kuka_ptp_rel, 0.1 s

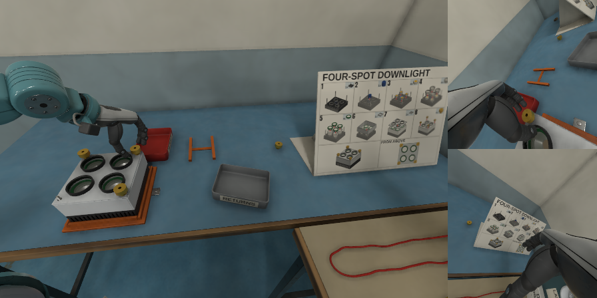R joints 134 41 -78 101 86 -98 59, 538 -181 332, 0 0 -100, 100 -1 0, 96, tips 15 -12 123, 21 106 124, 4 106 125. L joints 84 107 -64 133 77 -59 37, 421 424 119, 0 0 -100, -100 -6 0, 41, tips 15 -19 124, 21 -75 126, 4 -75 125. Torso joints 179. Base. Camera 201 39 438, 67 35 -66, 46 -89 0

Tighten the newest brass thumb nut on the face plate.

L: PTP_REL {A1 -0.32, A2 -0.83, A3 0.71, A4 0.97, A5 -2.47, A6 -2.78, A7 5.75}
